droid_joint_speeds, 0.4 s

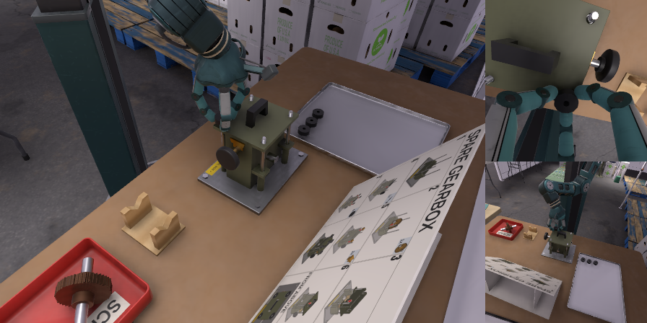R joints 83 17 85 40 -113 80, 188 -359 161, 0 0 -100, -88 -48 0, 26, tips 0 -21 152, 19 11 152, -19 11 152. Torso joints 817. Base. Camera 120 -893 571, 14 69 -70, 98 -19 1

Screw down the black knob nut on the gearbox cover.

[0.02, -0.05, 0.08, 0.03, 0.13, 0.21, 0.94, 0.000, 0.035, -0.022, -0.040, -0.024, -0.037, 0.038, -0.021, -0.034, 0.000, 0.000, 0.000, 0.000]
